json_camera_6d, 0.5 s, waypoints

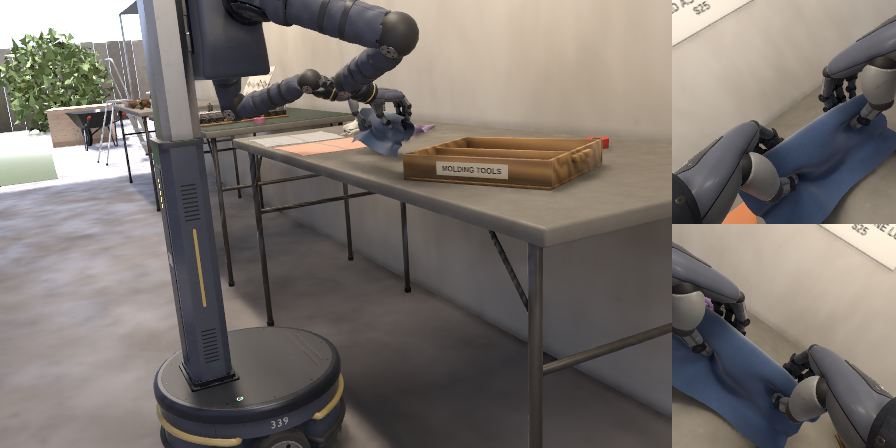R 164 -286 1817, 35 76 55, 71 -60 37, 20, tips 15 32 124, 20 69 125, 4 66 125, -12 66 121, -28 64 109. L 114 -310 1929, 51 84 19, -84 53 -6, 30, tips 16 -26 124, 21 -72 125, 4 -70 125, -13 -67 121, -28 -68 109. Base. Camera 1086, -8 -97 -25
{"right": {"position": [0.164, -0.286, 1.817], "rotation": [-0.609, -0.260, 0.749, 0.709, -0.601, 0.368], "gripper": 0.020, "thumb": [0.015, 0.032, 0.124], "index": [0.020, 0.069, 0.125], "middle": [0.004, 0.066, 0.125], "ring": [-0.012, 0.066, 0.121], "little": [-0.028, 0.064, 0.109]}, "left": {"position": [0.114, -0.310, 1.929], "rotation": [0.149, 0.126, -0.981, -0.844, 0.532, -0.060], "gripper": 0.030, "thumb": [0.016, -0.026, 0.124], "index": [0.021, -0.072, 0.125], "middle": [0.004, -0.070, 0.125], "ring": [-0.013, -0.067, 0.121], "little": [-0.028, -0.068, 0.109]}, "base": [0.000, 0.000, 0.000]}

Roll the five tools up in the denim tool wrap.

{"right": {"position": [0.164, -0.288, 1.816], "rotation": [-0.611, -0.259, 0.748, 0.705, -0.609, 0.365], "gripper": 0.006, "thumb": [0.017, 0.043, 0.120], "index": [0.021, 0.061, 0.123], "middle": [0.004, 0.063, 0.124], "ring": [-0.012, 0.066, 0.121], "little": [-0.028, 0.064, 0.109]}, "left": {"position": [0.114, -0.311, 1.929], "rotation": [0.148, 0.128, -0.981, -0.842, 0.536, -0.057], "gripper": 0.017, "thumb": [0.016, -0.039, 0.121], "index": [0.021, -0.063, 0.124], "middle": [0.004, -0.067, 0.125], "ring": [-0.013, -0.067, 0.121], "little": [-0.028, -0.068, 0.109]}, "base": [0.000, 0.000, 0.000]}
